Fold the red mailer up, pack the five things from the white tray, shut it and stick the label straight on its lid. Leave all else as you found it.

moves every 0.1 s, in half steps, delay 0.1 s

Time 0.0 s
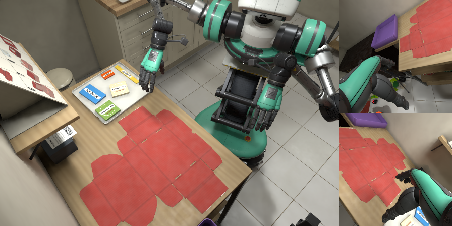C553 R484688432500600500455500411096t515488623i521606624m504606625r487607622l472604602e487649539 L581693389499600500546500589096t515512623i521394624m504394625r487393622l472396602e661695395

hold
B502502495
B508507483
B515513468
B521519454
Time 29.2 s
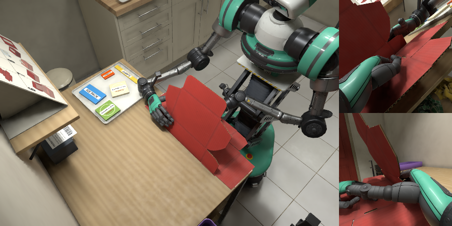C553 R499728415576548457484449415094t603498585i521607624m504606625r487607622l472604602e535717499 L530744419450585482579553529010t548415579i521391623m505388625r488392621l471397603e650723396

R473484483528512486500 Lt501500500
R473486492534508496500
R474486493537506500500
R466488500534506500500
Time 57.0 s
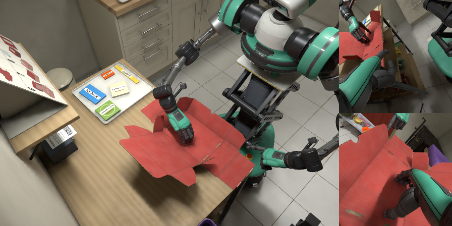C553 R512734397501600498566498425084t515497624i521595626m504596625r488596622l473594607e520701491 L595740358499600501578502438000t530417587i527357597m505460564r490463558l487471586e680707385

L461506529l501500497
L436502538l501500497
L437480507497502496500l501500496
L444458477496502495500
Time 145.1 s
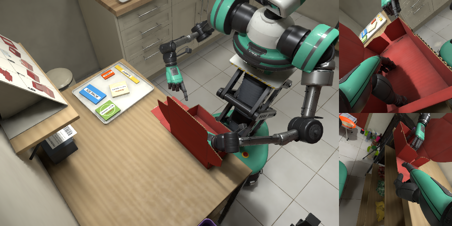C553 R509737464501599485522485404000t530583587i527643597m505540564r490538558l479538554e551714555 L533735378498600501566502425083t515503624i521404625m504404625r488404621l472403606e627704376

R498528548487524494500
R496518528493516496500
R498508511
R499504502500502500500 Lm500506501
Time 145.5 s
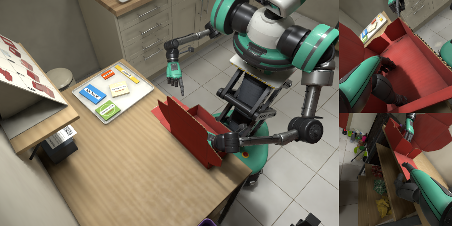C553 R508741471503597478509478403000t530583587i527643597m505540564r490538558l479538554e565713557 L533735378498600501566502425083t515502624i521404625m504404626r488404621l472403606e627704376

hold
Lt500495501m499506500
hold
R501518503498506499500
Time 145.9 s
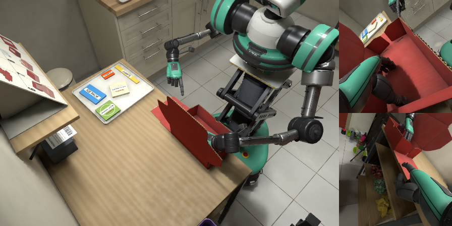C553 R508741471502597478509478403000t530583587i527643597m505540564r490538558l479538554e565713557 L533735378498600501566502425083t515503624i521404625m504404625r488404621l472403606e627704376

R504546509496514500500
R502560504493520500500
R495560492490522501500
R490542475490522501500
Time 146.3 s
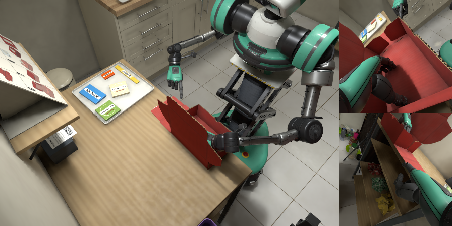C553 R508752472499596472495472404000t530583587i527643597m505540564r490538558l479538554e575714555 L533735379498600501566502425083t515503624i521404625m504404625r488404621l472403606e627704376

R484516457493520500500
R483478459497512501500e497518475 Lt501494500
R488440478503500499500 Lm500506501
R491418487507488500500i499501499 L502522497501500498500
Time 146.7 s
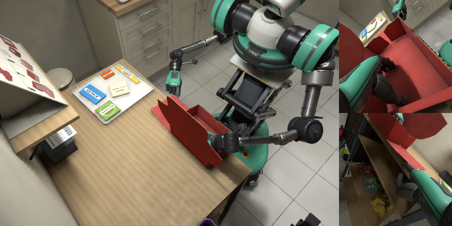C553 R506751465496595469487469406000t530583587i527643597m505540564r490538558l479538554e576717550 L533735378498600501566502425083t515503624i521404625m504404625r488404621l472403606e627704376

R489412484512476500500i498500500 Lt501494501m500506501
R490412470514470500500i497500500
R493416458515468498500i498500501
R496424446514468500500i500500501e369492465
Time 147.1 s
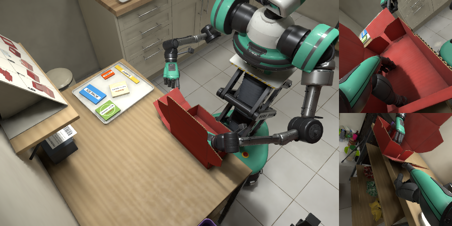C553 R504730460502598480508479402000t530583587i525642599m505540564r490538558l479538554e551716551 L533735378498600501566502425084t515503624i521404625m504404625r488404621l472403606e627704376

R497430434513468501500i502502498e370486447
R498438423513468501500i504504495e374478433 Lt500493501
R502450418513470501500i505503495e390474419
R502462414512470503500i505503495e410474406
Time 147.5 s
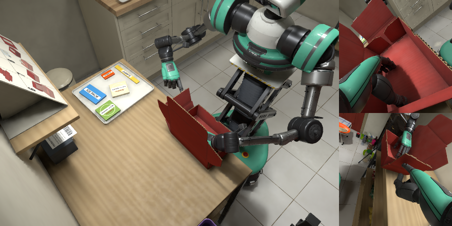C553 R505718448504599490529490405000t530583587i527643598m505540564r490538558l479538554e529713541 L533735378498600501566502425084t515503624i521404625m504404625r488404621l472403606e627704376

R499470415511466505500i502503495e427476398
R496482427507470504500i498504495 Lt500493502m500506502
R495494445503476502500i494503497 Lt500492502
R495500464500484500500i491499502
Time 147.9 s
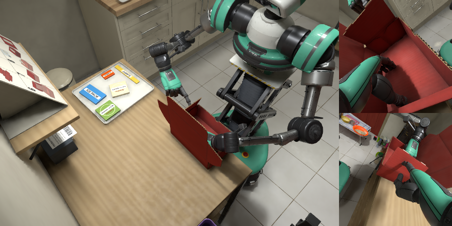C553 R504713432502600499550498414000t530583587i530645594m505540564r490538558l479538554e513708521 L533735378498600501566502425083t515503625i521404625m504404625r488404621l472403606e627704376

Ri490497504 L504522498
Ri493497504 Lt500496500i500501500m500503500
Ri498496505 Lt500495501i500503501m500502500
Ri505497504 Lt500493501i500504501
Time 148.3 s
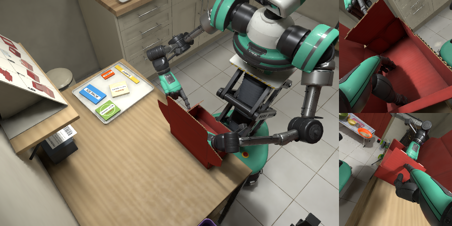C553 R504713429502600498555498416000t530583587i520643597m505540564r490538558l479538554e511707515 L533735378498600501566502425083t515502625i521405625m504404625r488404621l472403606e627704376

Ri509497502 Lt500494501i500502501
Ri510502496 Li500501500
R501502494t496477524i502483514m500498523r500497523l502497517 Lt500493501i500502500m500503500
R506498487503498502500t485438538i494451526m499524558r498520557l498512545 Lt500492501
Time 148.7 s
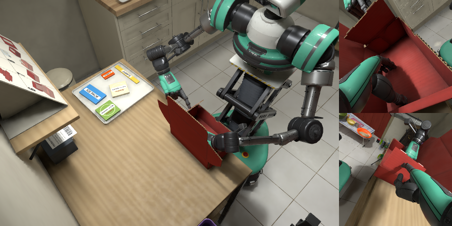C553 R504713429502600498554498416000t530582588i528640599m505540564r490537559l479537555e511707516 L533735378498600500566502425082t515502625i521407626m504403625r488404621l472403606e627704376

R509496482i493447524m498535556r497538558l493540551
R509494478503498502500i496464510m499534533 Lt500493500
R509492478503498502500t496484502i499484501 Lt500494500
R508494479503498502500t499492500i500488500 Lt500495500i500501500
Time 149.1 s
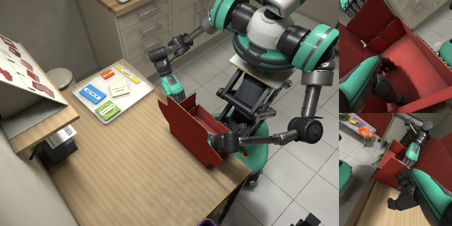C553 R506712426501600500556500417041t516523625i521586625m504570625r487571621l473572609e510706512 L533735378498600500566501425082t515502625i521406626m504403625r488404621l472403606e627704376

R508494479502498501500i500488500l500501500 Lt500496501m500502501
R508494479502498501500t500501500i500495500 Lt500497501i501500500
R508494479503498502500i500495500 Li500499500
R508494479t500504500i500498500m500500499 Lt500498500
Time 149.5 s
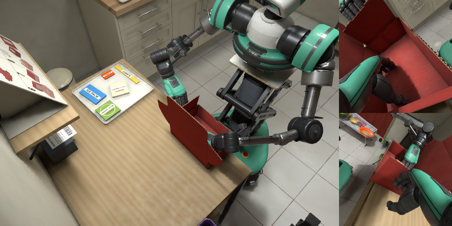C553 R508710422499600502557502418040t515519625i521575625m504572626r487573621l473575609e510705508 L533735378498600500566501425082t515502625i521407626m504403625r488404621l472403606e627704376

R509494478502498501500t499501500m500501500 Li500499500
R508494479502496501500i500499500
R508494479503496502500 Lt500499500
R511494479m499502500 Li500499500
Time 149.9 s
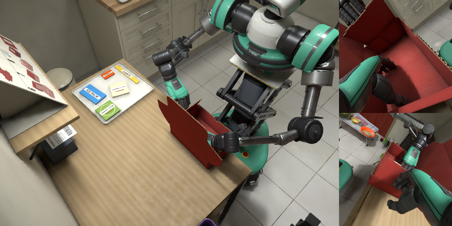C553 R510709418498600504558504419036t515521625i521573625m504571625r487573621l473575609e509704503 L533735378498600500566502425083t515503624i521406626m504404625r488404621l472403606e627704376

R511492479502498501500 Lm500501501
R511494479502498501500m499504500
R508496479502498501500m500505501
Rm500506501
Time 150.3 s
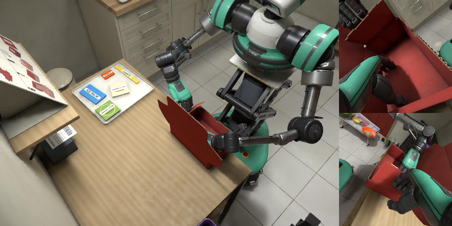C553 R512707414497600505560506420036t515521625i521572625m503570624r487573621l473575609e508702498 L533735378498600501566502425083t515503624i521405626m504404625r488404621l472403606e627704376

R501500494
Rm500506501
hold
hold
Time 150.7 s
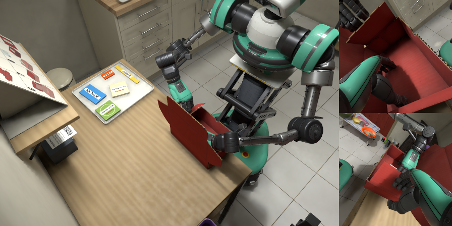C553 R513707414497600506560506420037t515521625i521572625m504572625r487573621l473575609e508702497 L533735378498600501566502425083t515503624i521405626m504404625r488404621l472403606e627704376

hold
R506512490505498503500
R515524484507496507500m501505502
R515528484508496505500
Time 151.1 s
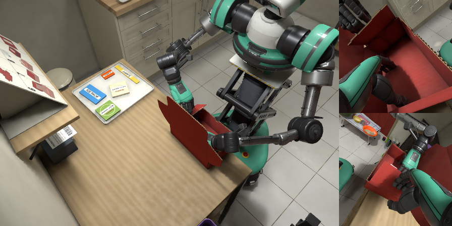C553 R513708413495600507560509421038t515521625i521572625m504574625r487573621l473575609e509702496 L533735378498600501566502425083t515503624i521405626m504404625r488404621l472403606e627704376

R511528486507498504500m501502501
R506530490
R503532492
R500534496498500496500m500502501
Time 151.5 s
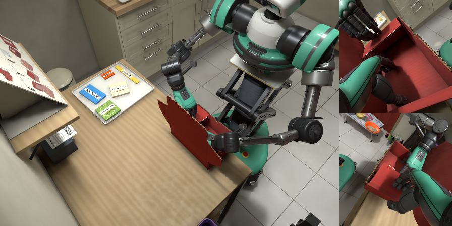C553 R516714410492599510561513422037t515521625i521572625m505573625r487573621l473575609e510703494 L533735378498600501566502425083t515503624i521405626m504404625r488404621l472403606e627704376

R498534499496500495500
R497534501493500493500
R496538502491500492500
R495540504491500492500
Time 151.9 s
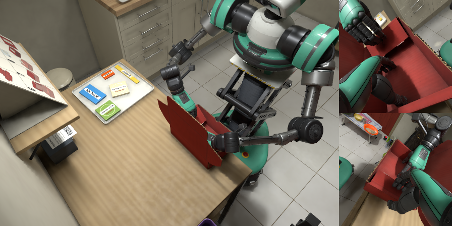C553 R516719410496600505561506421038t515521625i521572625m504574626r487573621l473575609e511706497 L533735378498600501566502425083t515502624i521405626m504403625r488404621l472403606e627704376

R493540503489500491500
R493538503491500492500m499499500
R493534503493500493500m499498499
R494522501
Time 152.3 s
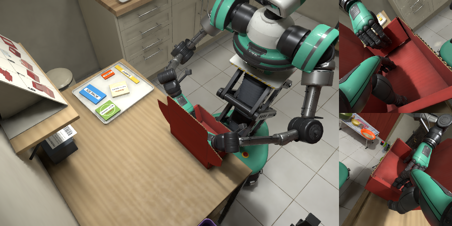C553 R516727410502600497562496421039t515521625i521574625m504576626r487573621l473575609e515710503 L533735378498600501566502425083t515503624i521405626m504403625r488404621l472403606e627704376

Rm500498499
Rm500498500
Ri499498500m500498500
Rm500497500
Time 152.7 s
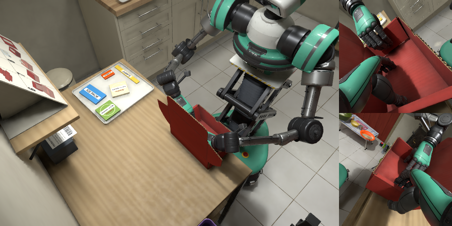C553 R516728410503600496562495422039t515521625i521573626m504574626r487573621l473575609e515711504 L533735378498600501566502425083t515502624i521405626m504403625r488404621l472403606e627704376

hold
Rm501497499
hold
R497506501498500499500
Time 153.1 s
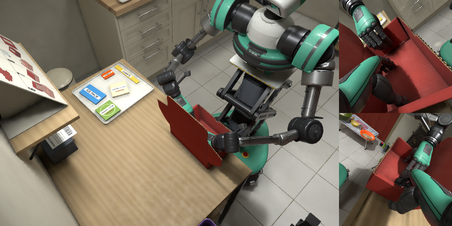C553 R516728410503600496562495422038t515521625i520573626m504573626r487573621l473575609e515711505 L533735378498600501566502425083t515503624i521405626m504403625r488404621l472403606e627704376

R494510501i500498499
R492514505499498497500
R492518505499498497500i501499500
R495518504498498499500i501499500
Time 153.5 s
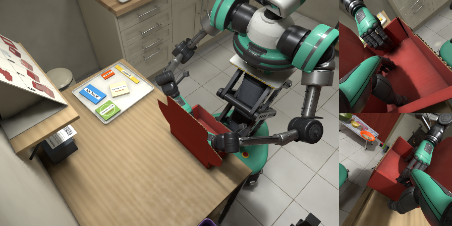C553 R515731411505600495562493422037t515521625i521573625m504573625r487573621l473575609e516711506 L533735378498600501566502425083t515502624i521405626m504403625r488404621l472403606e627704376

R495520504498498499500
R495518504499500497500r500499500
Rm499497500
R494510501i500496500m499496500
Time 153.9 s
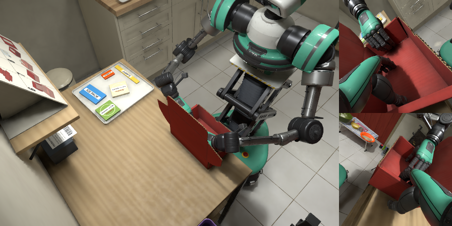C553 R515733412506600493563490423039t515521625i521574625m504574625r487574622l473575609e517712507 L533735378498600501566502425083t515502624i521405626m504403625r488404621l472403606e627704376

hold
Rm500495499
Rt502515500i499501500m501501500r501500500l499490500
Rt503523496r501500500l500488499
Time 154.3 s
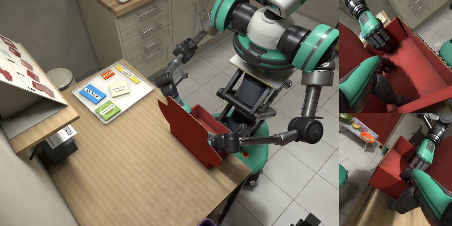C553 R515733412506600493563490423036t515524625i521575626m504575626r487574622l472573610e517712507 L533735378498600501566502425083t515502624i521405626m504403625r488404621l472403606e627704376

Rt503524495i500494501m500493501r499494501l500488499
Rt504523493m499493502r498494502l500488499
Rt503524491
Rt503525489l500488498
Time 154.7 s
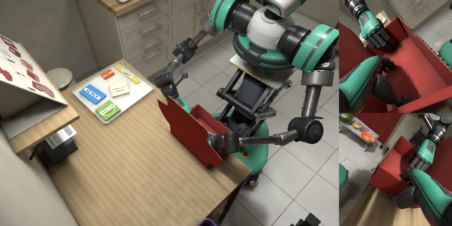C553 R515733412506600493564491423021t517538624i521573627m503573628r486573624l471569610e517712507 L533735378498600500566502425083t515502624i521405626m504403625r488404621l472403606e627704376

Rt502526489m500495499
Rr501496499l500488498
hold
Rt502523489
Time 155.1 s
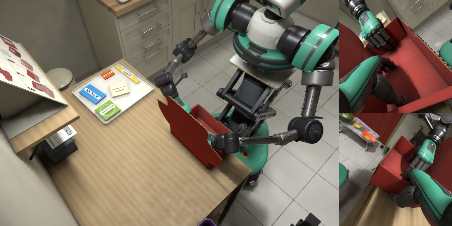C553 R514733412506600493564491424016t517541623i521571627m503571628r486571624l470567610e517712507 L533735378498600501566502425083t515503624i521405626m504403625r488404621l472403606e627704376

hold
hold
R497504498
hold
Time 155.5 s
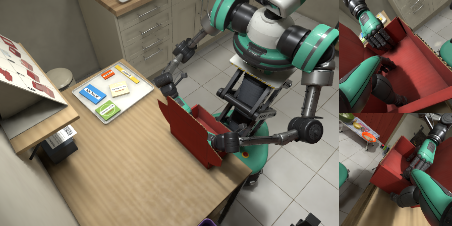C553 R514733412506600493564491424015t517541623i521571627m503571628r486570623l470567610e517712507 L533735378498600501566502425083t515503624i521405626m504403625r488404621l472403606e627704376

R496504500
hold
R496504500
R496502500
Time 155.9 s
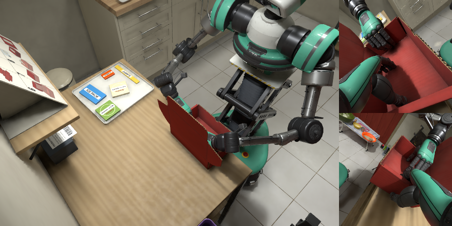C553 R514733412506600493564491424015t517542623i521571627m503571628r486570623l470567610e517712508 L533735378498600501566502425083t515502624i521405626m504403625r488404621l472403606e627704376

hold
hold
R496502500
hold
R496500500
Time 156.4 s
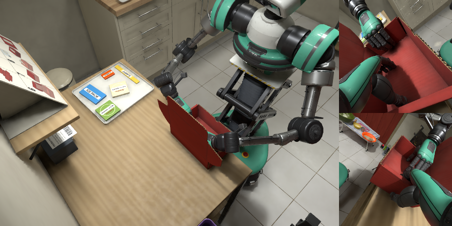C553 R514733412506600493564491424014t517542623i521571627m503571628r486570623l470567610e516712508 L533735378498600501566502425083t515502624i521405626m504403625r488404621l472403606e627704376

R496498500
R494494501
hold
hold
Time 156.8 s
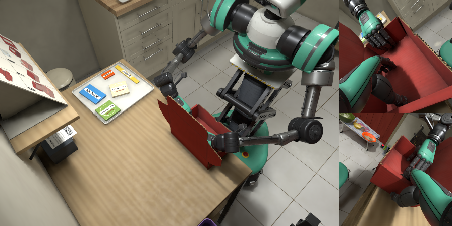C553 R514733413506600494564492424012t517544622i521571627m503570628r487570623l470567610e516712508 L533735378498600501566502425083t515502624i521405626m504403625r488404621l472403606e627704376

Rt502520490i500497500m500497500r500497500
Rt502521489i500496500m500496500r500496500
Rt502522489m500496500
Ri500497500m500496500r500496500
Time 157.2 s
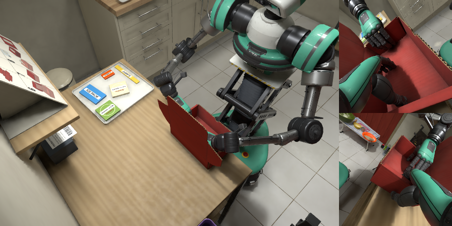C553 R514733413506600494564492424008t517546622i521568627m503568628r487568623l470566610e516712508 L533735378498600501566502425083t515503624i521405626m504403625r488404621l472403606e627704376

Ri500497500m500496500l501490498
hold
R498496496
Rt501513494i500497500m500497500l500494499
R498500496m500496500
